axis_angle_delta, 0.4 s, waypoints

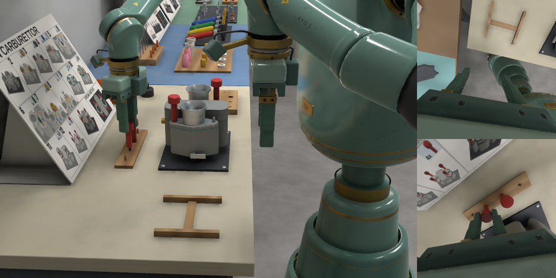R 518 -125 72, 0 0 -100, -61 -79 0, 24. L 325 246 193, 0 0 -100, -28 -96 0, 72. Base. Camera 590 1008 529, -20 -89 -40, -98 22 -1

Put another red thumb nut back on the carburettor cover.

right position: -2.1 0.0 7.8; rotation: -0.01 0.01 1.00 22.8; gripper: 1.8
left position: 0.0 0.0 0.0
base: 0.0 0.0 0.0
